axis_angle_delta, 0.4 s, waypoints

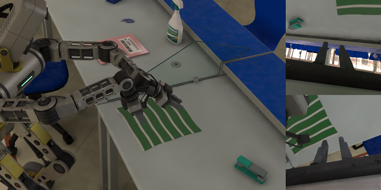R 599 60 200, 27 23 -94, 56 -83 -4, 28. L 708 223 178, 70 38 -61, -45 89 4, 28. Camera 1048 -1122 1346, -27 72 -63, 92 38 4

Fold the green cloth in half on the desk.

right position: 0.2 0.1 -11.2
left position: 0.9 0.6 -10.9; rotation: 0.00 -0.03 -1.00 0.3
